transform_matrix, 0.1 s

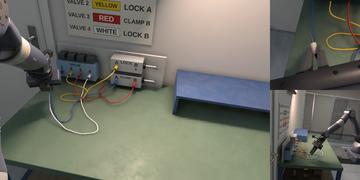R 647 242 78, 52 26 -81, 45 -89 0, 12. Base. Camera 33 -210 555, 82 13 -56, 19 -98 6
matrix: 0.726 0.451 0.519 0.647 0.366 -0.893 0.263 0.242 0.582 -0.001 -0.813 0.078; gripper: 0.012
base: 0.000 0.000 0.000

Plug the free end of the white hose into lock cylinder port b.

matrix: 0.732 0.426 0.531 0.652 0.346 -0.905 0.248 0.222 0.586 0.002 -0.810 0.084; gripper: 0.000
